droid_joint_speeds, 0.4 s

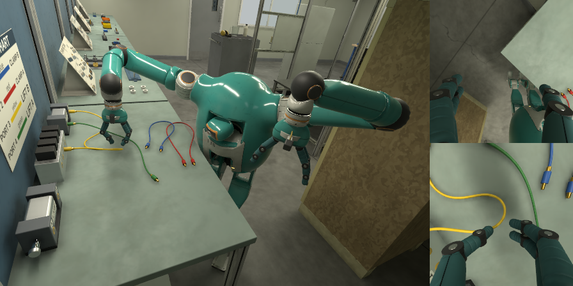R joints 82 102 -60 124 103 -84 -80, 380 -357 86, 0 0 -100, -55 83 0, 26, tips 0 -22 145, 12 21 147, -12 21 146. L joints 127 88 -80 113 -61 101 -35, 398 269 244, 0 0 -100, 0 -100 0, 126, tips 0 75 145, 12 -74 147, -12 -74 147. Torso joints 443. Base. Camera 963 285 629, -79 -31 -53, -43 90 12

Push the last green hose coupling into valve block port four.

[0.19, -0.71, 0.03, 0.06, -0.17, -0.25, -0.23, 0.79, 0.000, 0.000, 0.000, 0.000, 0.000, 0.000, 0.000, 0.000, 0.000, -0.02, -0.01, -0.01, 0.00, -0.01, -0.02, -0.01, 0.00, 0.000, 0.000, 0.000, 0.000, 0.000, 0.000, 0.000, 0.000, 0.000, 0.004, 0.000, 0.000, 0.000]
